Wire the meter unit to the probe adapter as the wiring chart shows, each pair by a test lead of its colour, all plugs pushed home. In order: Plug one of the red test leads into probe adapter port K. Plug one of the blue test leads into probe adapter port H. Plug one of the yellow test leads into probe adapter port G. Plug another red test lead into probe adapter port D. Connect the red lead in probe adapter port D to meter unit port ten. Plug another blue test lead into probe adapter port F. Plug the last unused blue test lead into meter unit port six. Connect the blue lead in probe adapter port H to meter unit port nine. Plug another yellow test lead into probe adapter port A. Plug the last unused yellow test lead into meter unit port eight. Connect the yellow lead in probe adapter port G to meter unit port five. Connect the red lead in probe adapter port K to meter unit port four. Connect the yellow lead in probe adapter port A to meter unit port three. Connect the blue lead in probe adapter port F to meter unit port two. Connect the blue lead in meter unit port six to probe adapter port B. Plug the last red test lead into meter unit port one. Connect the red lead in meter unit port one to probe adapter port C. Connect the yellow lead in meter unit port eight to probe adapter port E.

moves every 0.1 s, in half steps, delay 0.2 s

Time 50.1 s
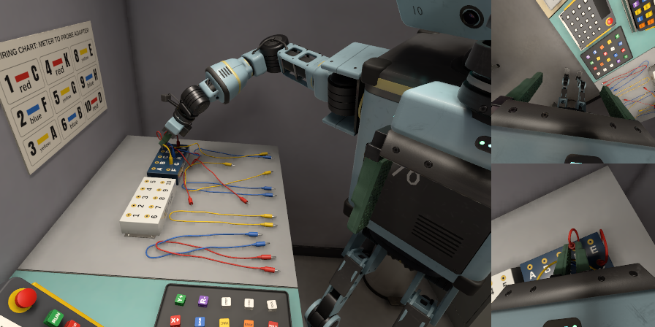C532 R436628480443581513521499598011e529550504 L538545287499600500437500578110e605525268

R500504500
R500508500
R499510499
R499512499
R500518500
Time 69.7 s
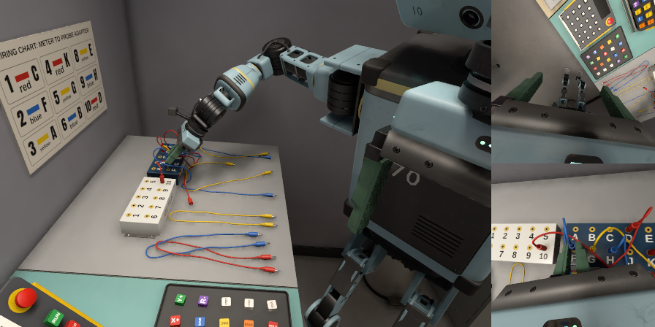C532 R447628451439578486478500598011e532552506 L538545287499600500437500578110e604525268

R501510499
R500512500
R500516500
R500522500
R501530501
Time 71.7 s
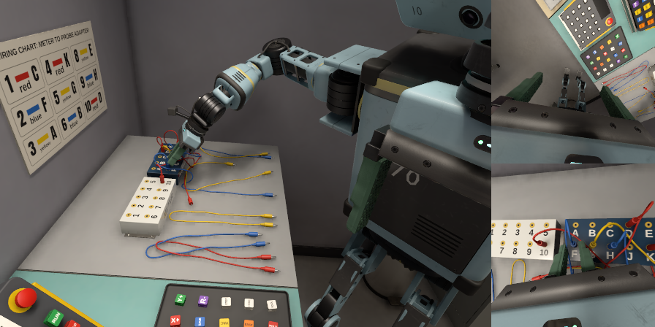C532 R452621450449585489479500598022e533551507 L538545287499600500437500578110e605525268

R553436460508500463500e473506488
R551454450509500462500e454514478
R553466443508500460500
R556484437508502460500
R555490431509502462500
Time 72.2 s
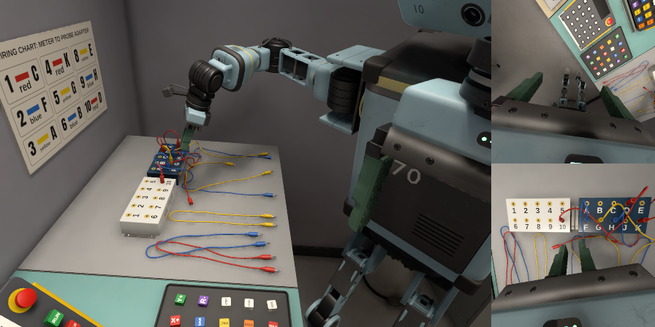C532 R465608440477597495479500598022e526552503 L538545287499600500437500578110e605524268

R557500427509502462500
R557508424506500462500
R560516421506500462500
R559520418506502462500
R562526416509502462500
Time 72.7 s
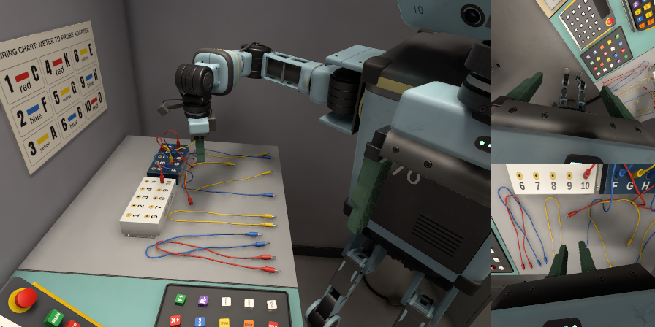C532 R480608421511599502480500598022e508555489 L538545287499600500437500578110e605524268

R564530414508500463500
R564536414506500462500
R561542417506502462500e458530417
R560550421506502462500
R555554426505502463500
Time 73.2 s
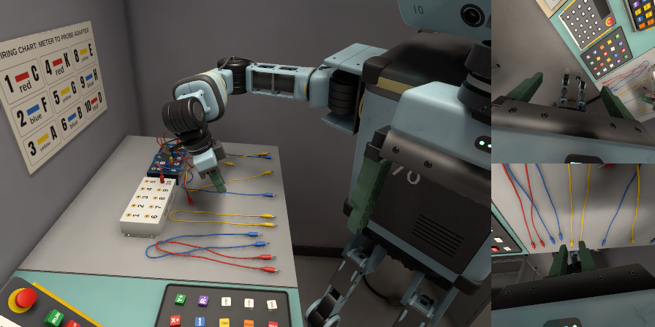C532 R497617398545589509481500598022e494563467 L538545287499600500437500578110e605524268

R550564437506500462500
R540572447506500465500
R525570466504502470500
R514558483502502477500
R506534494501500487500
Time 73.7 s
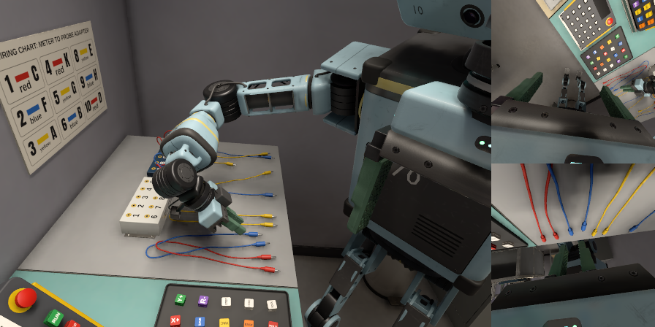C532 R508634383572569514481500598022e490576447 L538545287499600500437500578110e605525268

R501512499501500496500
hold
hold
R530506509
R555512517500502500500e503498531
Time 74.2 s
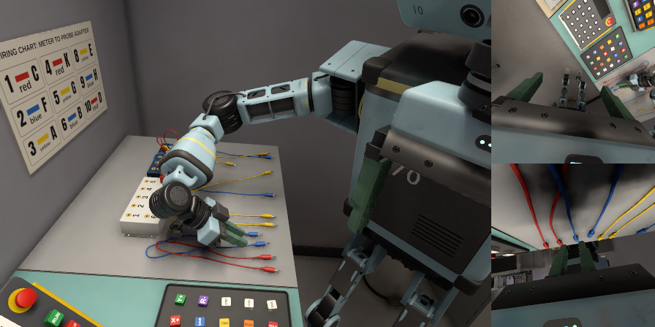C532 R509638382575564514482500598022e490580444 L538545287499600500437500578110e605524268

R555522520
R540528513
R520526505
R507520501
R500512500
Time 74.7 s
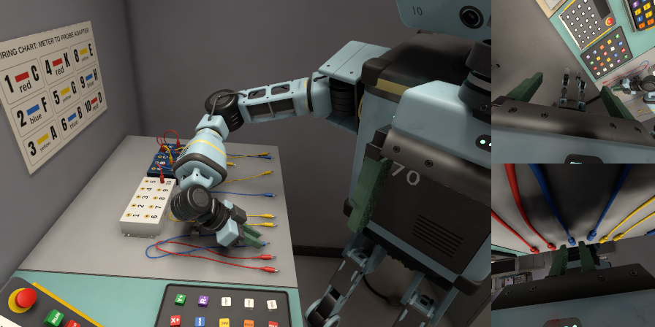C532 R520644385576564513483500598022e492581449 L538545287499600500437500578110e605525268

hold
hold
R500502500500500500478
hold
hold
hold
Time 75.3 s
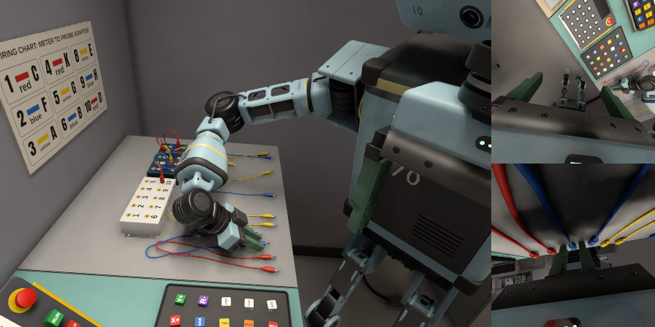C532 R520645385576564513483500598014e492582449 L538545287499600500437500578110e605525268

hold
hold
R499478501499500510500
R494452503498500520500
R486428503495500528500
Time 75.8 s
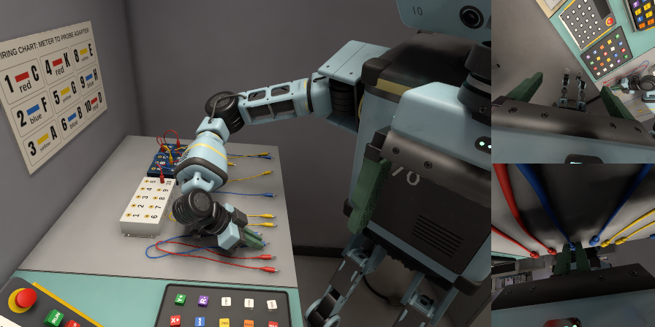C532 R520644385574566513483500598011e492581450 L538545287499600500437500578110e604525268

R477422503493498533500
R466424503494498535500
R459430505495498534500
R449438507495498534500
R439446508494500535500
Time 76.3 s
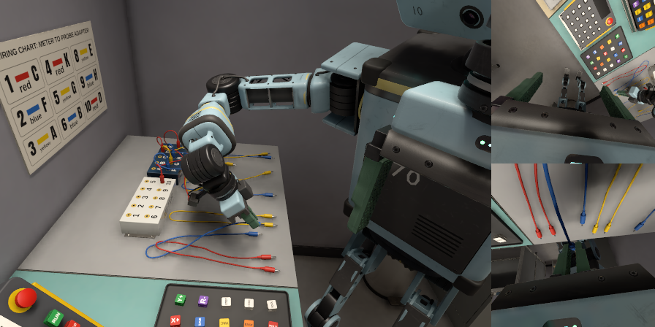C532 R513624386551585509482500598011e491569458 L538545287499600500437500578110e605525268

R432452510494500535500
R427458510494498535500e505466518
R421466510494498535500
R414472511494500535500
R411478511494500535500
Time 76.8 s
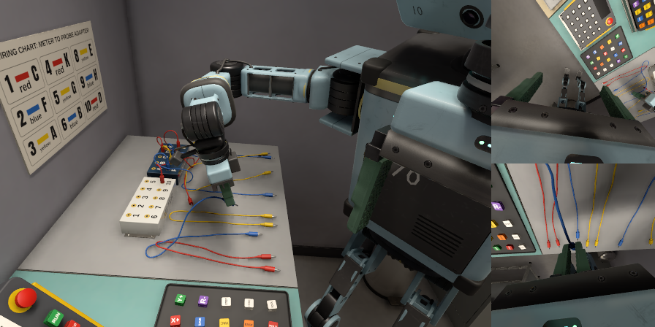C532 R495612389521598504481500598011e492560464 L538545287499600500437500578110e605524268

R408480511494498535500
R408484511494498535500
R410488513492498537500
R410494513492500537500
R411502511492500537500
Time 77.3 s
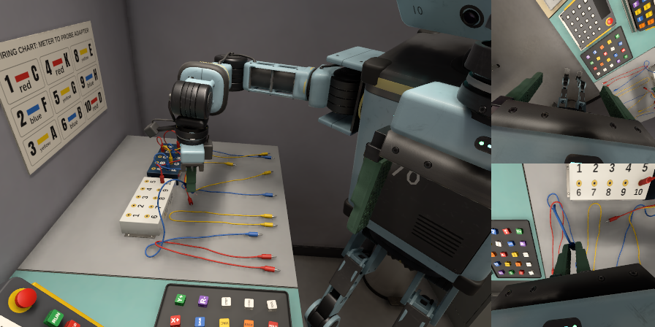C532 R470607392488599498480500598011e494558468 L538545287499600500437500578110e605525268

R417514511492500537500
R424524510492498537500
R436540508494498535500
R449554507494500535500
R472568503493500530500
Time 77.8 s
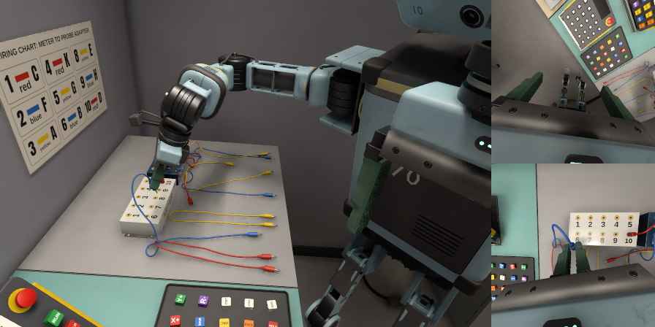C532 R449611395457590491479500598011e497560473 L538545287499600500437500578110e605525268

R487572502493498524500
R497562500496498516500e503512503
R500544500497500509500
R501520499
hold
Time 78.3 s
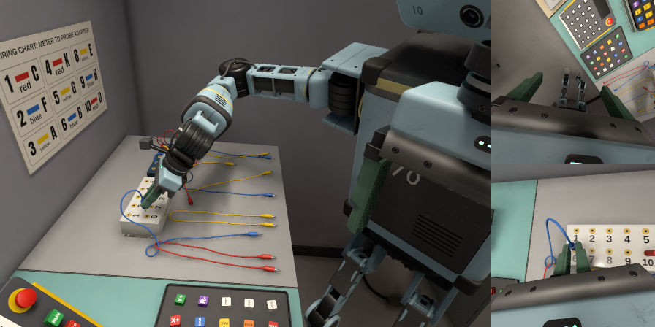C532 R445627395440579487478500598011e498564474 L538545287499600500437500578110e605524268

hold
hold
R501502501
R503504503499500501500
R504508501
R503512500
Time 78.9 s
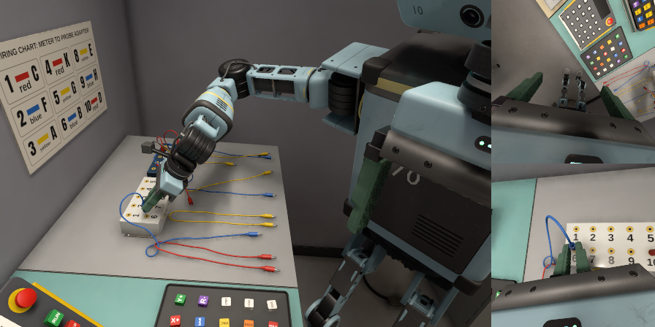C532 R445628395440579487478500598011e498564475 L538545287499600500437500578110e605525268

R500516500
R500522500
R501528501
R501534501
R501530501
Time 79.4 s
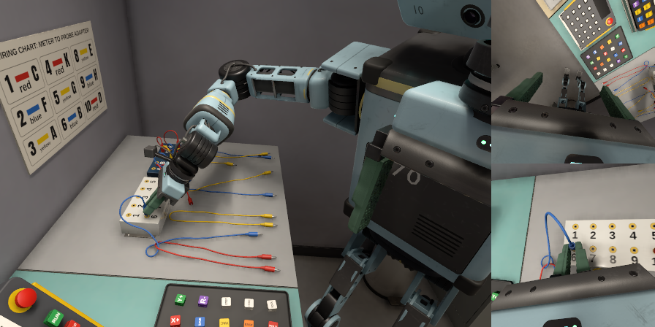C532 R446632395439578486478501598011e498566474 L538545287499600500437500578110e605525268

hold
R501520501
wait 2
R501512501
R500504500503500494510
R500502500503500494506
hold
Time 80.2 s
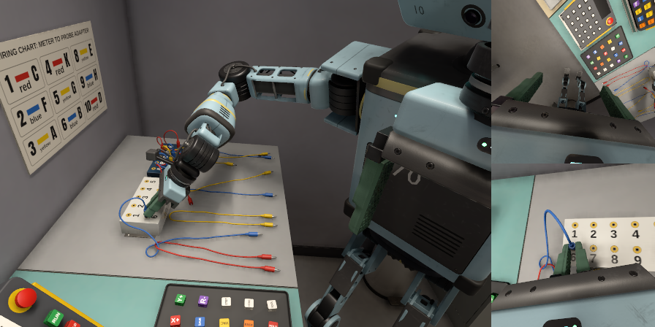C532 R446633395439578486478500598011e498566474 L538545287499600500437500578110e605525268

hold
R503496500500500500505
R509476503500500494500
R517450508501502487500
R531428519504506479500
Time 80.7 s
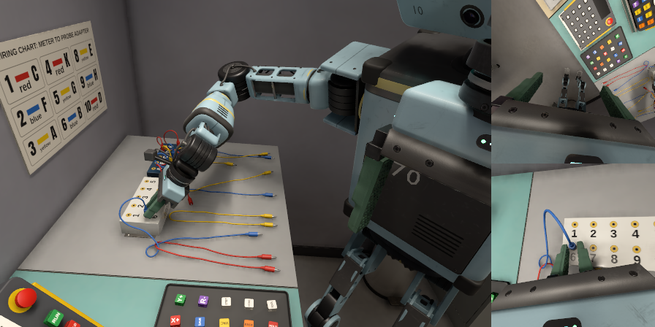C532 R446632395440579487478500598022e498565474 L538545287499600500437500578110e605525268

R544420532507506473500
R553424546507506467500
R558436558506508465500
R559452568506508462500
R562466577506508462500
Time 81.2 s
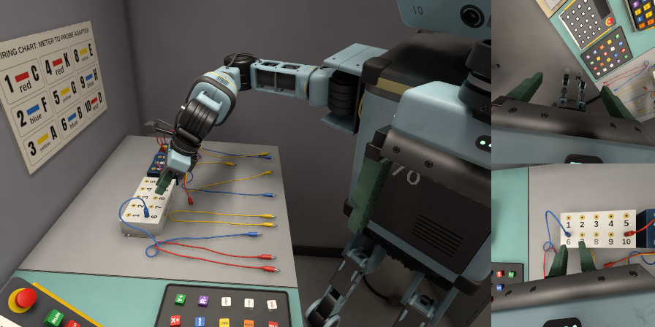C532 R456613404459591493483500599022e503558482 L538545287499600500437500578110e605525268

R564478584505508463500
R564486589504508465500
R565496594504508465500
R565504594504508465500e560494550
R564510592504508465500e562498546
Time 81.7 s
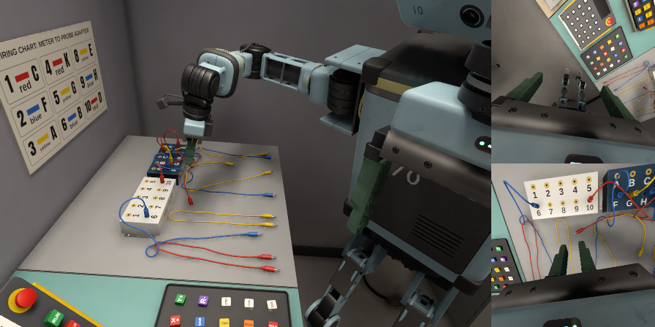C532 R473606425490599498491501600022e516553496 L538545287499600500437500578110e605525268

R562512591504508467500
R561514592502508469500
R562520591501508470500
R561522590501506473500e564490529
R561522590502506472500e560492524
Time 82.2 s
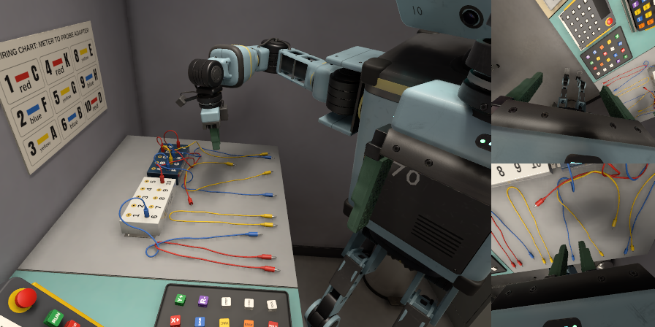C532 R490609450520598500498501600022e534550507 L538545287499600500437500578110e605525268

R559524588501506470500e555490520
R557528585500506472500e547488515
R557532585500506472500e540488511
R555536584500506472500e527490507
R554542580500506472500e516492504
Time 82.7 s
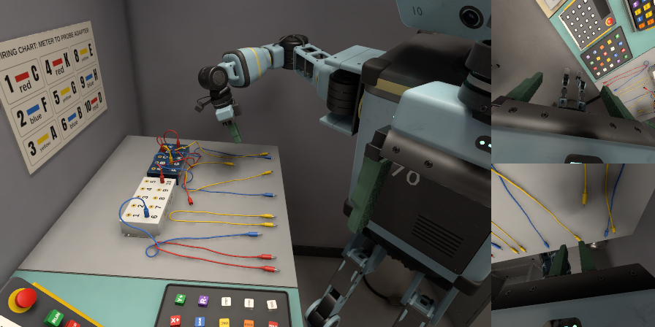C532 R506616473544590498504501600022e548548512 L538545287499600500437500578110e605525268

R551548577500506472500e504498501
R546558573498508470500
R541564562498508468500
R528562541497506472500
R513554521498504479500
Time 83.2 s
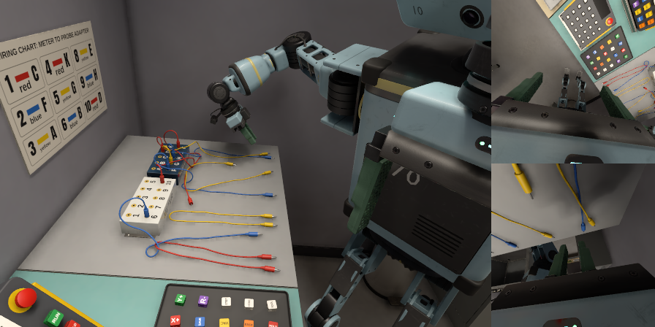C532 R521631495569572492511501599022e546548511 L538545287499600500437500578110e605525268

R504532510500502489500
hold
hold
hold
R528508494500498500497
